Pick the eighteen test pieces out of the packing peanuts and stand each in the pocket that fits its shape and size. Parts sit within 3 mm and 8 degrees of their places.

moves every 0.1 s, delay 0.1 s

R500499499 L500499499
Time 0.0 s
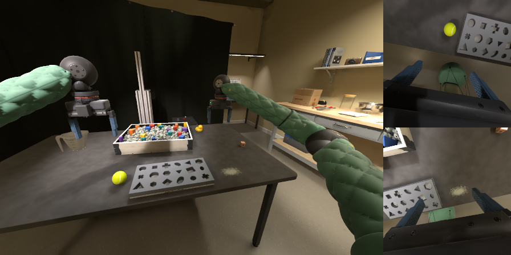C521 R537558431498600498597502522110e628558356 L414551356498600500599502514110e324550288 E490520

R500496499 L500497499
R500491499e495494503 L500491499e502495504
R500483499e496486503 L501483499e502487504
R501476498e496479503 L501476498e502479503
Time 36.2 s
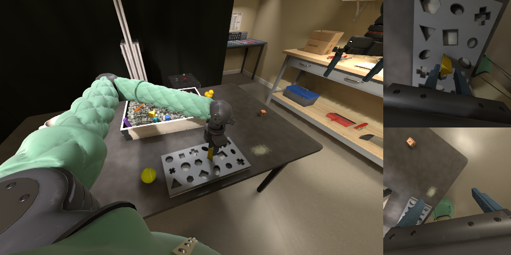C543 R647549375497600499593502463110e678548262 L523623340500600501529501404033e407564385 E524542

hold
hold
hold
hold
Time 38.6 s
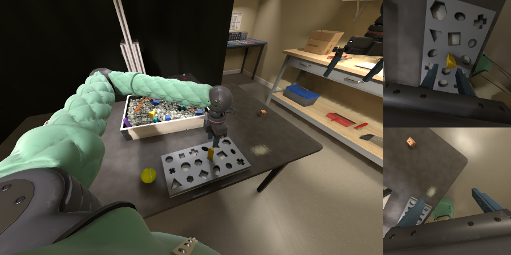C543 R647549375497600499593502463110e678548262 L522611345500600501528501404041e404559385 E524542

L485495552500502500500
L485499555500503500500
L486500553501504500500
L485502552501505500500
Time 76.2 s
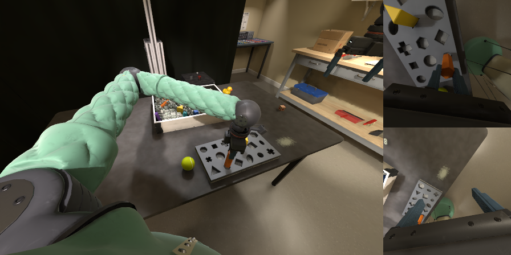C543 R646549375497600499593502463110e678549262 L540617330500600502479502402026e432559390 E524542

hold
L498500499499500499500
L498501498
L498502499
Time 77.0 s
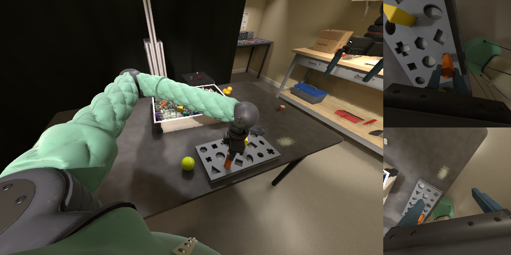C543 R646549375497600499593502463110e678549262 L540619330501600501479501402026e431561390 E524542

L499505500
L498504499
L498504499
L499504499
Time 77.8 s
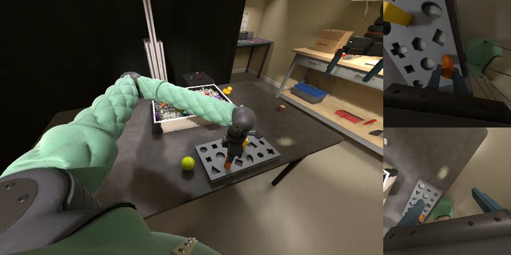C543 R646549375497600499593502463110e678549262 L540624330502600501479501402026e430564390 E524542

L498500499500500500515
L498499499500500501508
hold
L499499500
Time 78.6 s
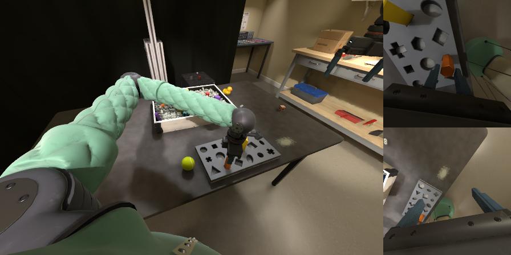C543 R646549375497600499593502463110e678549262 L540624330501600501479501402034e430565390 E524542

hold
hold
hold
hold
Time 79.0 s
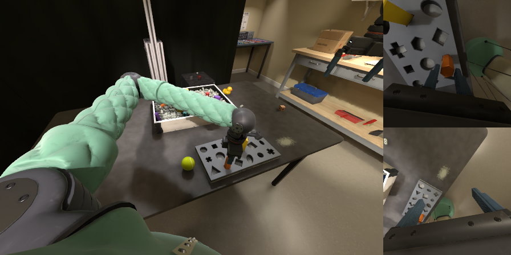C543 R646549375497600499593502463110e678549262 L540624330501600501479501402034e430565390 E524542

hold
hold
hold
hold
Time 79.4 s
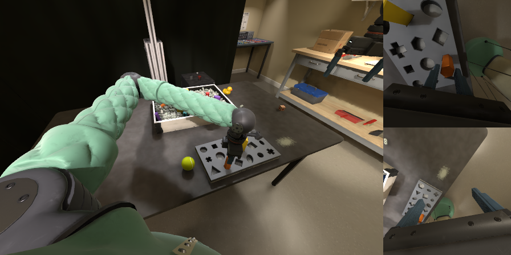C543 R646549375497600499593502463110e678549262 L540624330501600501479501402034e430565390 E524542

hold
hold
hold
hold
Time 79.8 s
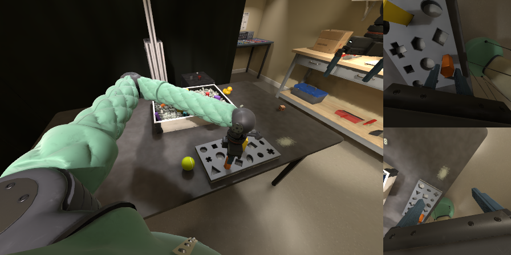C543 R646549375497600499593502463110e678549262 L540624330501600501479501402034e430565390 E524542

hold
hold
hold
hold
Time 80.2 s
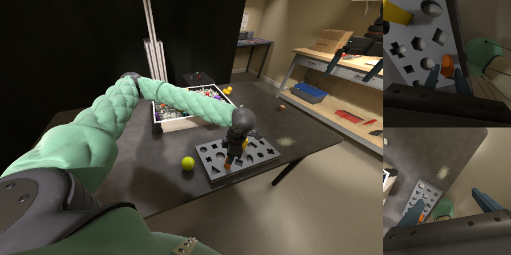C543 R646549375497600499593502463110e678549262 L540624330501600501479501402034e430565390 E524542

hold
hold
hold
hold
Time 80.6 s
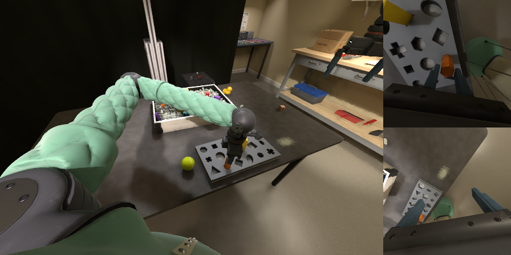C543 R646549375497600499593502463110e678549262 L540624330501600501479501402034e430565390 E524542

hold
hold
hold
hold
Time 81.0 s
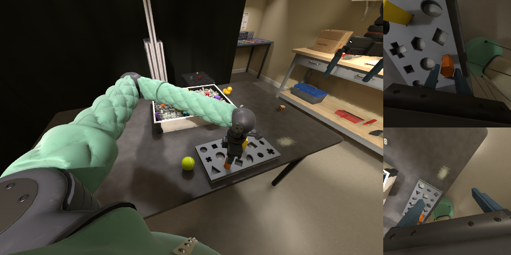C543 R646549375497600499593502463110e678549262 L540624330501600501479501402034e430565390 E524542

hold
hold
hold
hold
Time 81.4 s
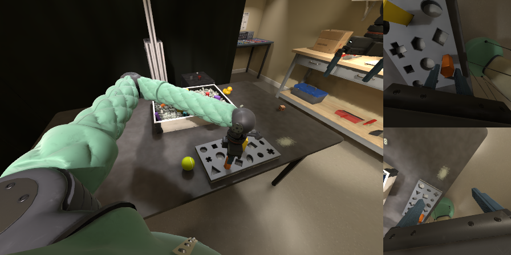C543 R646549375497600499593502463110e678549262 L540624330501600501479501402034e430565390 E524542

hold
hold
hold
hold
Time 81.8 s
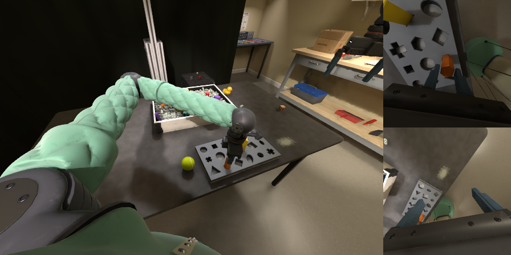C543 R646549375497600499593502463110e678549262 L540624330501600501479501402034e430565390 E524542

hold
hold
hold
hold
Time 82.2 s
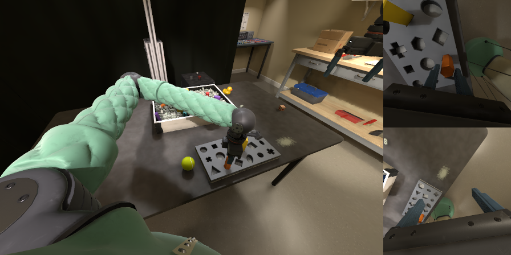C543 R646549375497600499593502463110e678549262 L540624330501600501479501402034e430565390 E524542

hold
hold
hold
hold
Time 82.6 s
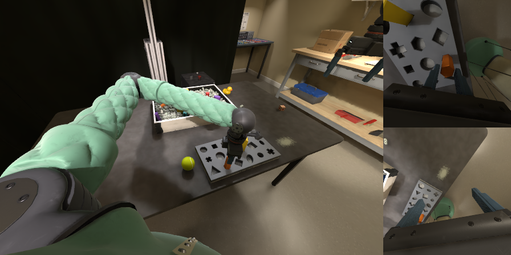C543 R646549375497600499593502463110e678549262 L540624330501600501479501402034e430565390 E524542

hold
hold
hold
hold
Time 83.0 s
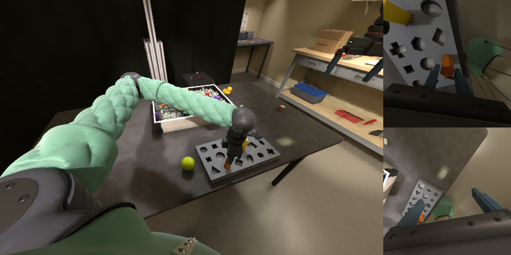C543 R646549375497600499593502463110e678549262 L540624330501600501479501402034e430565390 E524542

L499491499
L498481500500500500540
L496468506500501499540
L491461514500501500540
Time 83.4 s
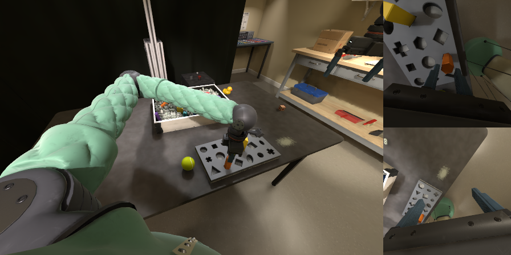C543 R646549375497600499593502463110e678549262 L540620330501600501479501402040e430563390 E524542

L484467529500501500534e470480496
L480480541501501500500
L476492549501502501500
L476497550502504501500
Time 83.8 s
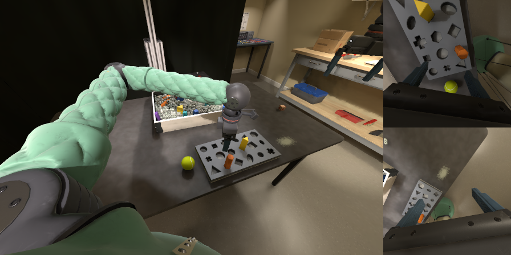C543 R646548375497600499593502463110e678548262 L534608344502600502477502403085e419554389 E524542

L476501550502505501500
L477501549503506502500
L476500549503507502500e473499491
L475499550504507502500e474497491
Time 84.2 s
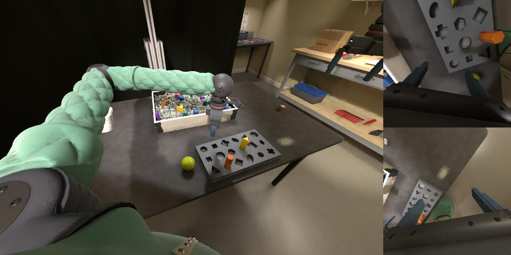C543 R647548375497600499593502463110e678549262 L524608365500600504470504405085e403554384 E524542

L475499552504507502500e477500492
L475500552504508502500e481501492
L476500551503508502500e483501493
L476500549503507502500e487501494
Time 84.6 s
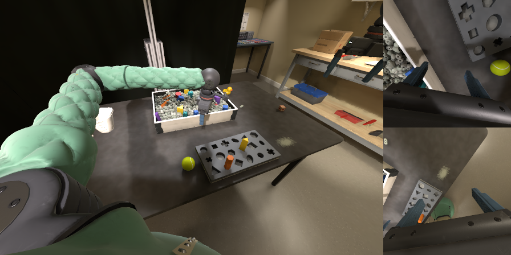C543 R647549375497600499593502463110e679549261 L514609387498600509459507409085e392554380 E524542

L477499549504507502500e489501495
L476500549504507502500e493499496
L476500549503507503500
L475500550503507503500
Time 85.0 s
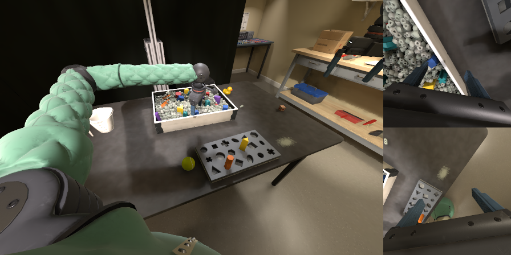C543 R647549375497600499593502463110e679549261 L504610408496599513449509414085e385553377 E524542

L476500549504507503500
L476500550504508503500
L477500550503508503500
L476500550503507503500e504499502
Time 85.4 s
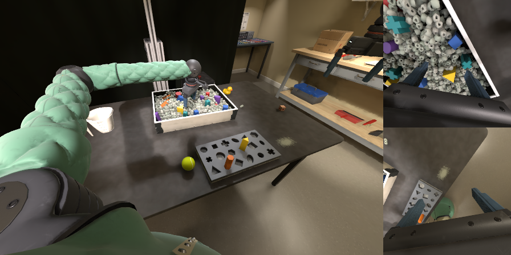C543 R647549375497600499593502463110e679549261 L495611429493598517440510421085e382553375 E524542

L477500550503506502500
L477499550503506502500
L476499551503505502500
L477499551502504502500
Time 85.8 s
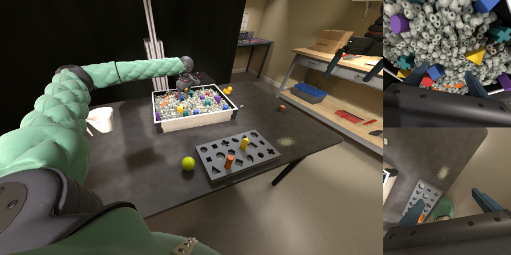C543 R647549375497600499593502463110e679549261 L485611451492597521433510427085e381553375 E524542

L479499549e518500509
L482500545501501501500
L486499534
L491499522
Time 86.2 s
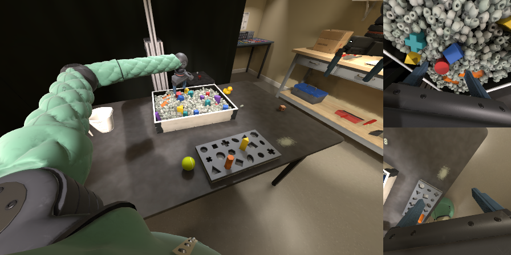C543 R647549375497600499593502463110e679549261 L476612471491597522430509429085e385552376 E524542

L496498509
L500498502501500500500
hold
hold
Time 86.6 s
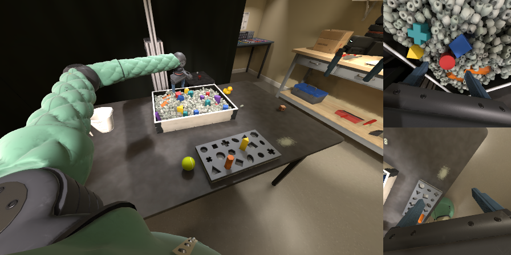C543 R647549375497600499593502463110e679549261 L474612475491597522430510429085e387553377 E524542

hold
hold
L501498498
L502497497
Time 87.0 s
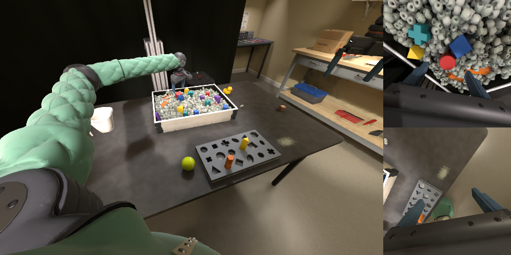C543 R647549375497600499593502463110e679549261 L474612475491597522430510429085e387553377 E524542

hold
hold
hold
hold
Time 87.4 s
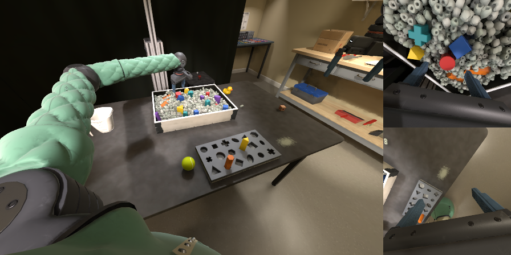C543 R647549375497600499593502463110e679549261 L475612475491597523430510429085e387553377 E524542

hold
hold
hold
hold
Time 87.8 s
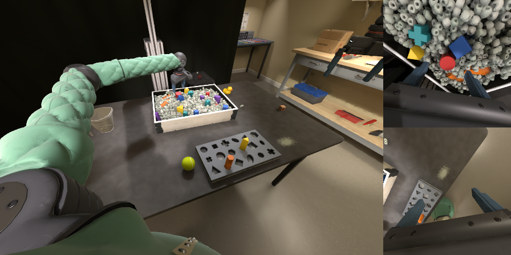C543 R647549375497600499593502463110e679549261 L475612475491597522430510429085e387553377 E524542

hold
hold
hold
hold
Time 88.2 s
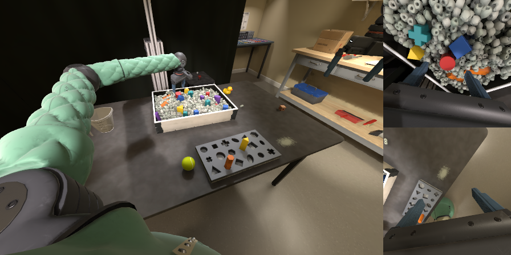C543 R647549375497600499593502463110e679549261 L475612475491597522430510429085e387553377 E524542

hold
hold
hold
hold
